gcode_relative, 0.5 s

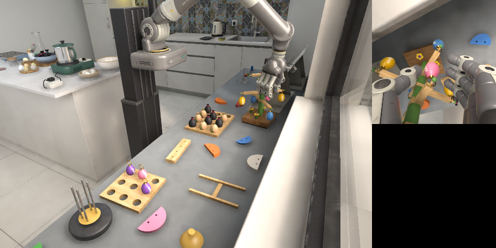R 645 140 1015, -6 3 -100, -45 -89 0, 47, tips 0 -36 176, 30 34 178, 0 34 178, -30 34 178. Base. Camera 840 -1044 1451, -45 76 -48, 87 49 -3

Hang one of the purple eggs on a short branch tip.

G91 G1 X10.4 Y-71.0 Z41.9 A0.0 B-0.2 C5.7 S47.7
